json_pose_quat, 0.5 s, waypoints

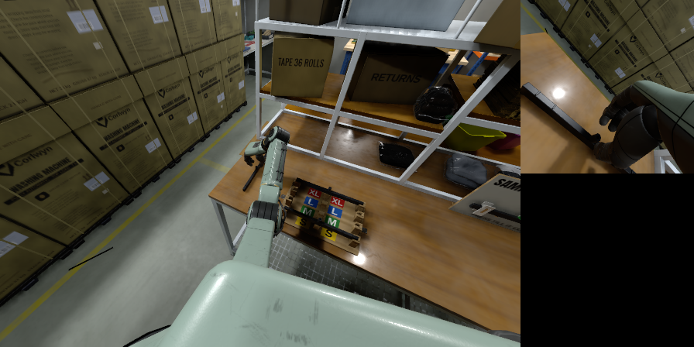R 250 -720 60, -3 -21 -98, 99 -16 0, 30, tips 19 31 149, 31 81 150, 8 81 150, -13 49 80. Base. Head -75 48. Camera 51 -76 725, 18 -65 -74, -96 -26 0
{"arm": {"position": [0.250, -0.720, 0.060], "rotation": [0.068, 0.759, 0.643, -0.080], "gripper": 0.030, "thumb": [0.019, 0.031, 0.149], "index": [0.031, 0.081, 0.150], "middle": [0.008, 0.081, 0.150], "ring": [-0.013, 0.049, 0.080]}, "base": [0.000, 0.000, 0.000], "head": [-1.305, 0.834]}

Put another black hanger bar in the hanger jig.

{"arm": {"position": [0.248, -0.717, 0.020], "rotation": [0.068, 0.759, 0.642, -0.079], "gripper": 0.017, "thumb": [0.019, 0.038, 0.149], "index": [0.031, 0.073, 0.150], "middle": [0.008, 0.072, 0.150], "ring": [-0.013, 0.049, 0.079]}}
